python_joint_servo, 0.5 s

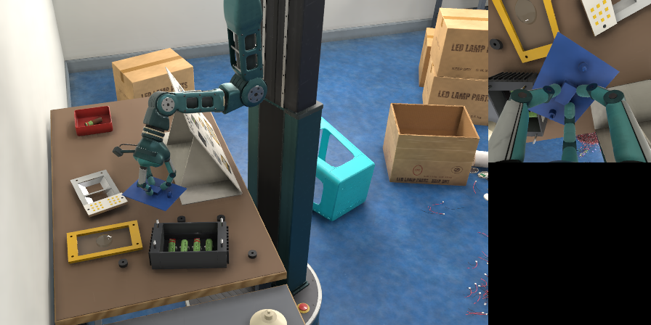R joints 11 -13 115 22 -68 144, 363 -18 127, 0 0 -100, -93 -37 0, 29, tips 0 -25 153, 19 11 152, -18 11 151. Torso joints 844. Base. Camera 988 1107 1117, -53 -62 -58, -76 65 0
arm.servo_j([0.200, -0.227, 2.005, 0.391, -1.190, 2.522])
arm.gripper.move(0.029)
arm.move_thumb(0.000, -0.025, 0.153)
arm.move_index(0.019, 0.011, 0.152)
arm.move_middle(-0.018, 0.011, 0.151)
torso.move(0.844)
base.move(0.000, 0.000, 0.000)

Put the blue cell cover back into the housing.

arm.servo_j([-0.259, -0.148, 1.902, 0.344, -1.123, 2.615])
arm.gripper.move(0.014)
arm.move_thumb(0.000, -0.016, 0.149)
arm.move_index(0.017, 0.004, 0.150)
arm.move_middle(-0.015, 0.004, 0.149)
